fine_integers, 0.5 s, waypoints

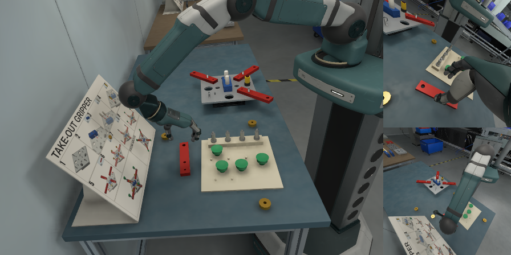R 554 -114 90, -6 -20 -98, -90 44 -4, 58, tips 15 10 125, 24 83 126, 7 83 125. Base. Camera 759 557 642, -27 -76 -59, -90 41 -11
55352,-11426,9004,15651,-25337,2174,5786,1519,1019,12455,2405,8297,12555,685,8313,12525,0,0,0

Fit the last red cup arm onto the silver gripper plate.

56472,-10564,4778,16722,-24799,1543,5820,1531,993,12454,2425,8347,12556,682,8330,12528,0,0,0
